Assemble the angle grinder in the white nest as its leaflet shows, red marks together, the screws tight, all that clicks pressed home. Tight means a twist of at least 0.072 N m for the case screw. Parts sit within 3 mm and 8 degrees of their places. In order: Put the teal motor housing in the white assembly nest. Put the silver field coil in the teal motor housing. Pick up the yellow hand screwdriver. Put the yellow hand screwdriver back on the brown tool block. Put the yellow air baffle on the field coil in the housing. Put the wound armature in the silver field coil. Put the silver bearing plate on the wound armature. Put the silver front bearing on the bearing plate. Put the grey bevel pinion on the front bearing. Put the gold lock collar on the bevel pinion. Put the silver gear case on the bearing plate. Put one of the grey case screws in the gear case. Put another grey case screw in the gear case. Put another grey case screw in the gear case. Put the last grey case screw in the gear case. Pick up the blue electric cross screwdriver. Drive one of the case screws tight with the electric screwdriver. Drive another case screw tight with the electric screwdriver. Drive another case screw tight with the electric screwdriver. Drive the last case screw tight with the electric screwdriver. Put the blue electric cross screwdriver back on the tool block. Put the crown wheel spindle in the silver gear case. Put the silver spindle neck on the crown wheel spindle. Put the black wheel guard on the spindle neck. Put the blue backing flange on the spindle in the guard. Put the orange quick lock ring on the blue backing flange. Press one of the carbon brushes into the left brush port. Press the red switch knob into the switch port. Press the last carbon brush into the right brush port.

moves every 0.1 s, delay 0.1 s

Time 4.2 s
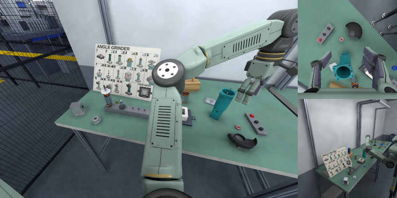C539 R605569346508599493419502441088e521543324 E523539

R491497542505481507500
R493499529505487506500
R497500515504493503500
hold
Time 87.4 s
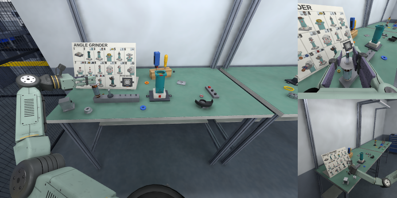C539 R417579389565526571574500432030e423596275 E509539

R500500500500500500470
R500500500
hold
hold
hold
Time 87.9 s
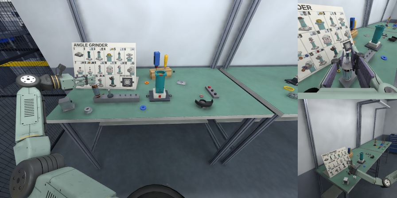C539 R417579389565526571574500432012e423596275 E509539

hold
hold
hold
hold
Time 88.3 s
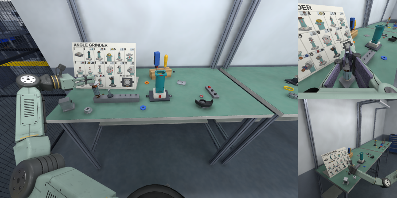C539 R417579389565526571574500432008e423596275 E509539

hold
R500498500
R500489500
R500479500
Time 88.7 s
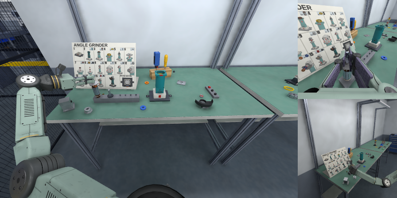C539 R417579389565526571574500432008e423596275 E509539

R501470499
R502469500501499501500
R507473504500496501500
R514476508500494501500
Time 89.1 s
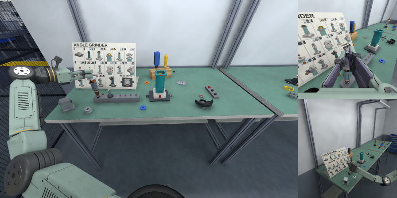C539 R418567390564527572575500433008e423588276 E509539

R519479510500494500500
R522477510500494500500
R527474511500494501500
R533471512501494501500
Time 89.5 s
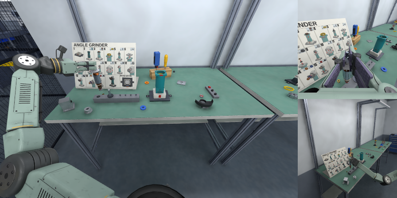C539 R425559394558528577580501440008e422587275 E509539

R542468513501494501500
R548466514501494500500
R551465513501494500500
R553467511501495500500
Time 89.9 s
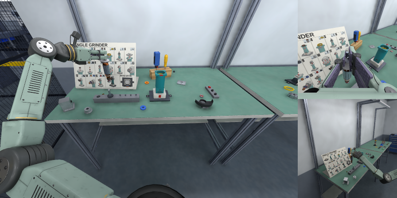C539 R445544401549528582586502448008e423576277 E509539

R553470509501496500500
R556471509501496500500
R555475507501497500500
R558476505501498500500
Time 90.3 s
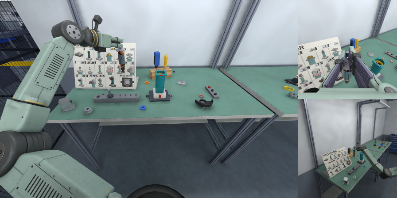C539 R465533405544528585588503453008e425567279 E509539

R558480502501498499500e513466505
R561483500
R561489498501499499500
R560495496500500499500e516484516
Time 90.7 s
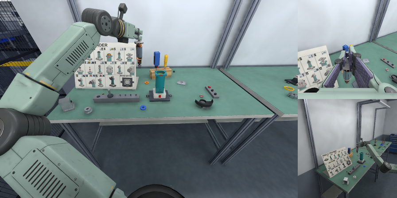C539 R491525407542526587590503456008e431552283 E509539

R555503493500501499500e512496517
R549510491500501498500e508507519
R532520493e502513513
R514526496500501499500e496514504
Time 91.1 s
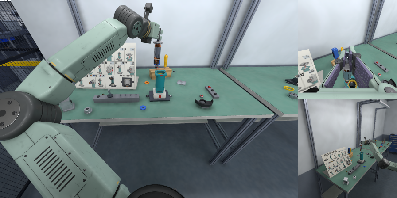C539 R515526405543526587589501455008e436549289 E509539

R502529498
R499528499
R500526500
R500522500
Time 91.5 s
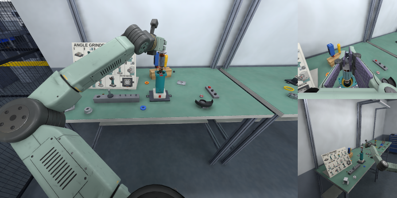C539 R519538404544525586589501455008e434555290 E509539

R500513499
hold
hold
hold
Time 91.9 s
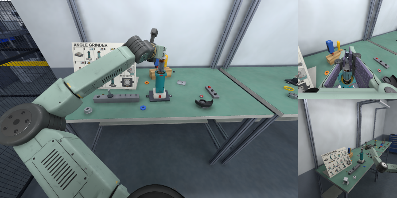C539 R519545404544525586589500454008e433558290 E509539

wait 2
R499499499
hold
R499500499
R499503499
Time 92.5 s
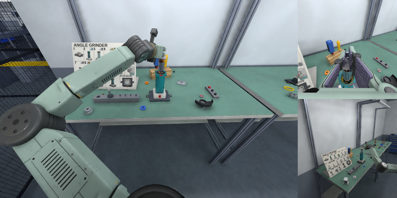C539 R519545404544525586589500454008e433558290 E509539

R499505500
R500504500
R501504499
R500504499499500500500
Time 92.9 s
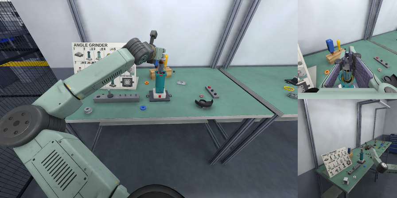C539 R519547404544525586589500455008e432559290 E509539

R499505500
R499505500
R500504499
R500504499
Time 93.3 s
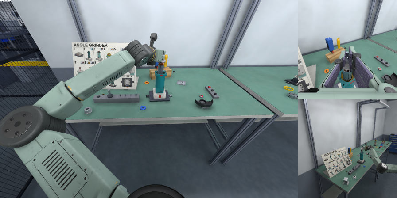C539 R519550404544526586589500455008e432561290 E509539

R500504499
R500505500
R500504500
R500504499
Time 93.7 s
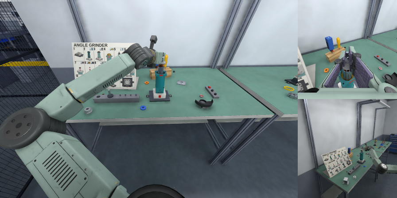C539 R519552404544526586589500455008e431562290 E509539

R500503499
hold
R500503500
R500499500
hold
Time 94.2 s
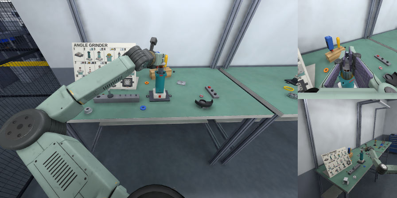C539 R519553404544526586589500454008e431563290 E509539

hold
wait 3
R500498500
R500497500501500499500
hold
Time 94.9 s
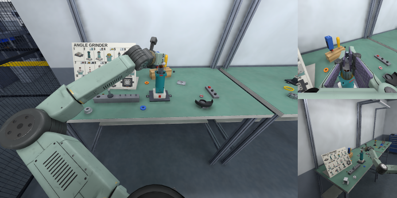C539 R519553404544526586589500455008e431563290 E509539

hold
hold
R500500499
R500501500
R500501500
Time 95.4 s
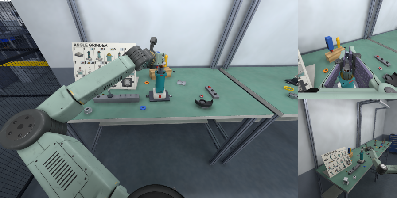C539 R519553404544525586589500455008e431564290 E509539

R500501500
R500502500
hold
R500499500
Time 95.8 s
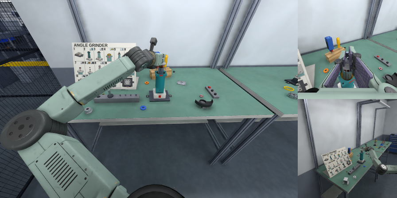C539 R519553404544525586589500454008e431564290 E509539

hold
hold
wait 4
R501498500
R501497499
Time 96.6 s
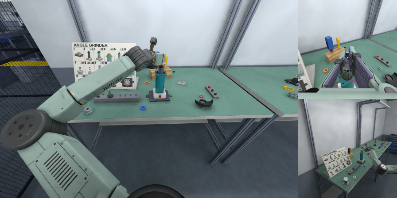C539 R519553404544525586589500455008e431564290 E509539

R501496499500501500500
R500497499
R499499500
R500502500
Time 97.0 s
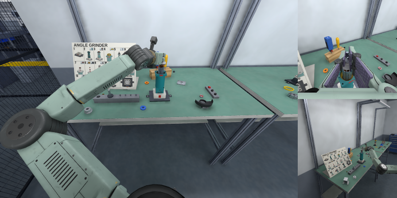C539 R519552404545526586589500454008e431563290 E509539

R500502499
R500501499
hold
R500502500
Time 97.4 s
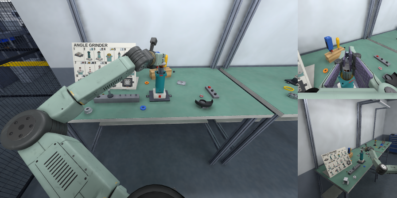C539 R519553404545525586589500454008e431564290 E509539

R500503500
R500499500500500500500
hold
hold
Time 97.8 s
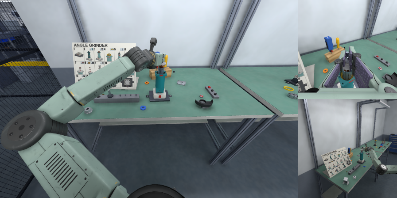C539 R519553404545525586589500454008e431564290 E509539

hold
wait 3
R500498500499499501500
R499497500
R499497500
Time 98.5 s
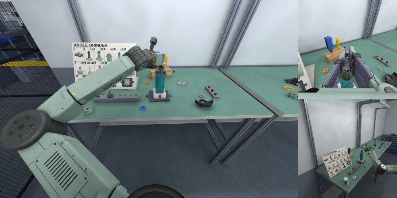C539 R519553404544526586589500454008e431563290 E509539

hold
R500499500
R500501500
R500501499
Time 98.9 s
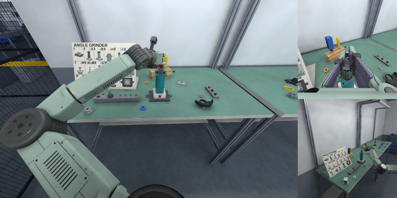C539 R519552404544527586589500455008e431563290 E509539

R500501499
hold
R500502500
R500503500
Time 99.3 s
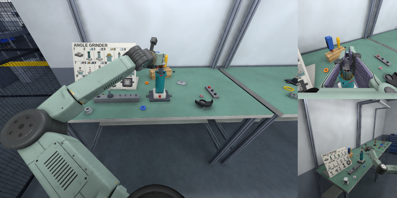C539 R519553404544526586589500455008e431564290 E509539

R500499500500500500500
hold
hold
hold
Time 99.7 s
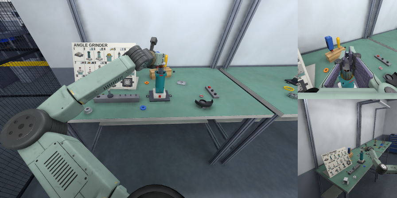C539 R519553404544526586589500455008e431563290 E509539

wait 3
R500498499
R500497499499500499500
hold
R500497499
R500499499501500500500
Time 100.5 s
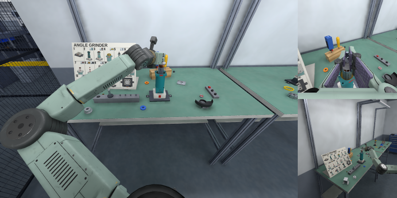C539 R519552404544527586589499455008e431563290 E509539

R500501499
hold
R500501500
hold
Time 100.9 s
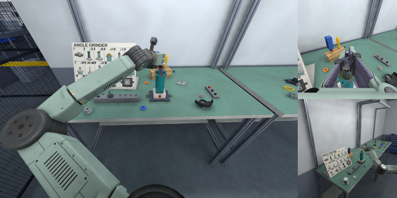C539 R519553404544526586589499455008e431564290 E509539

R500501499
R500501499
R499501500
R500502500
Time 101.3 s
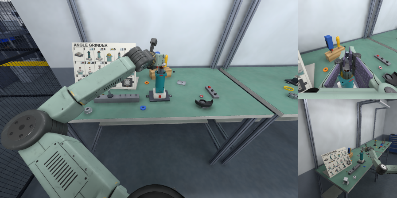C539 R519554404544526586589499455008e431564290 E509539

R500503499
R500504499
R500504499
R500505499
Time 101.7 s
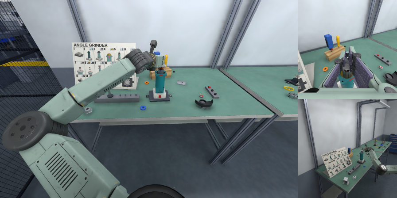C539 R519556404544526586589500455008e431565290 E509539

R500504499
R500504500
R500504500
R500506500
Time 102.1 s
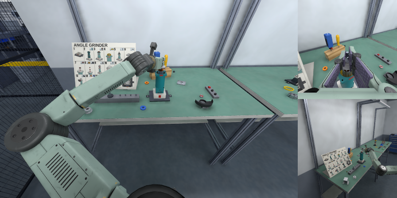C539 R519558404544526586589499455008e430567290 E509539

R500499500
hold
hold
hold
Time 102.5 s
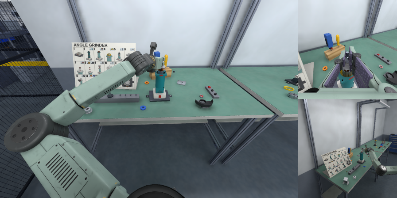C539 R519558404544526586589499455008e430567290 E509539

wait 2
R500494500
R500489500
R500485499
R500486499
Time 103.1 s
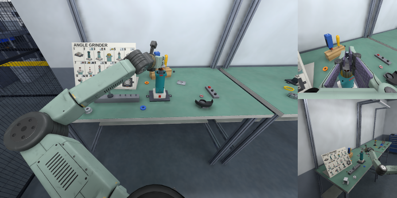C539 R519556404544526586589499455008e431566290 E509539

R500486500
R500486500
R499486499
R499487499
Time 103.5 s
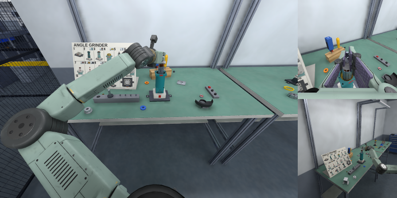C539 R519550404544526586589499455008e432563290 E509539

R500487500
R501487500
R500491500
hold
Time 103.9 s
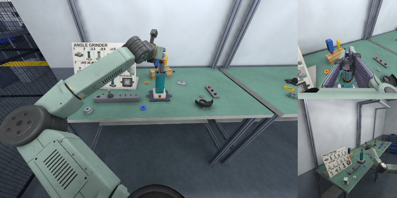C539 R519544404544526586589500455008e433560291 E509539

hold
R500499499
hold
hold
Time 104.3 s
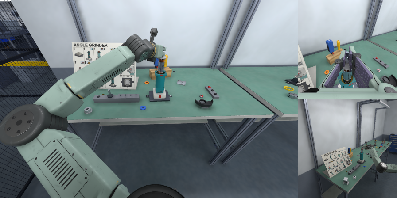C539 R519544404544526586589499455008e433560291 E509539

hold
R499499499
hold
R500499499
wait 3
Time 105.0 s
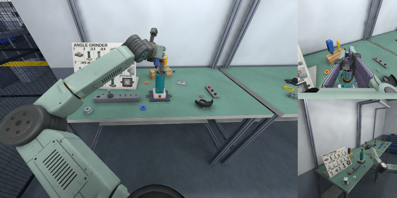C539 R519544404544526586589499455008e433560291 E509539

R501500500501501500500
hold
hold
R500500500
R500502500e500498499
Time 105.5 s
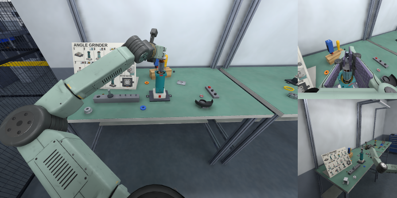C539 R519545404545526586589500454008e432560291 E509539

R500504500
R500504499
R499505499
R499505499
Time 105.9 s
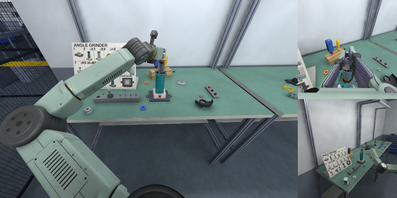C539 R520547404545526586589500454008e432561290 E509539

R500505499
R500504499
R500504500
R500504500
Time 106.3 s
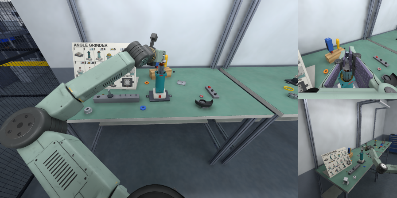C539 R519550404545526586589500454008e432562290 E509539

R500505499
R500505499
R500504500
R500504500
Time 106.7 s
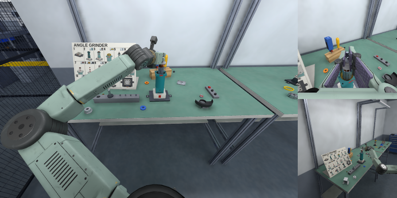C539 R519552404545526586589500454008e431564290 E509539

hold
R499502499
R500503500
R500499500500500500500
